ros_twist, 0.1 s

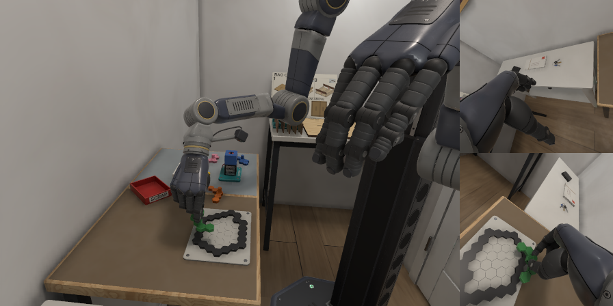R 499 -123 67, 0 -1 -100, 61 79 -1, 0, tips 15 37 124, 16 58 125, 7 45 63, -10 43 56, -22 42 51. L 462 203 348, 0 0 -100, -100 0 0, 96, tips 15 12 123, 21 -106 124, 4 -106 125, -13 -107 122, -28 -104 102. Base. Camera 718 345 443, -50 -77 -39, -85 53 3

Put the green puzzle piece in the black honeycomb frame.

right_twist: {linear: {x: -0.035, y: 0.022, z: 0.006}, angular: {x: 0.08, y: -0.04, z: 0.62}}
right_gripper: {position: 0.000}
right_thumb: {thumb_x: 0.000, thumb_y: 0.000, thumb_z: 0.000}
right_index: {index_x: 0.000, index_y: 0.000, index_z: 0.000}
right_middle: {middle_x: 0.000, middle_y: 0.000, middle_z: 0.000}
right_ring: {ring_x: 0.000, ring_y: 0.000, ring_z: 0.000}
right_little: {little_x: 0.000, little_y: 0.000, little_z: 0.000}
left_twist: {linear: {x: 0.000, y: 0.000, z: 0.000}, angular: {x: 0.00, y: 0.00, z: 0.00}}
left_gripper: {position: 0.096}
left_thumb: {thumb_x: 0.000, thumb_y: 0.000, thumb_z: 0.000}
left_index: {index_x: 0.000, index_y: 0.000, index_z: 0.000}
left_middle: {middle_x: 0.000, middle_y: 0.000, middle_z: 0.000}
left_ring: {ring_x: 0.000, ring_y: 0.000, ring_z: 0.000}
left_little: {little_x: 0.000, little_y: 0.000, little_z: 0.000}
cmd_vel: {linear: {x: 0.000, y: 0.000}, angular: {z: 0.00}}
